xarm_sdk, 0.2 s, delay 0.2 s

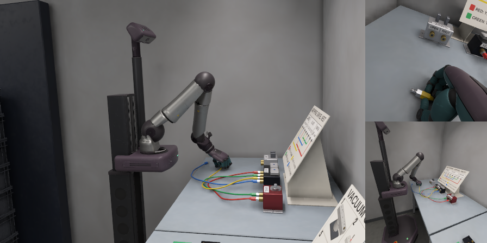R 374 251 -5, 7 30 -95, 98 -20 0, 5, tips 18 30 105, 19 56 107, 6 44 74, -10 40 65, -21 39 59. Base. Camera 602 -1560 510, -24 96 -13, 97 23 -5
arm.set_servo_cartesian([374.4, 250.9, -5.0, 179.8, -18.1, 78.4])
arm.set_gripper_position(44)
arm.move_thumb(18.0, 29.8, 105.2)
arm.move_index(19.1, 55.6, 107.0)
arm.move_middle(6.2, 43.9, 73.6)
arm.move_ring(-10.2, 40.1, 65.3)
arm.move_little(-21.4, 39.0, 59.0)
base.move(0.0, 0.0, 0.0)

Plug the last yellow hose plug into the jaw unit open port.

arm.set_servo_cartesian([374.6, 251.2, 2.7, 179.9, -18.1, 78.4])
arm.set_gripper_position(0)
arm.move_thumb(20.2, 51.9, 95.1)
arm.move_index(22.9, 36.5, 94.3)
arm.move_middle(6.3, 44.0, 69.0)
arm.move_ring(-10.1, 40.0, 60.1)
arm.move_little(-20.4, 40.0, 54.7)
base.move(-0.2, 0.0, 0.0)
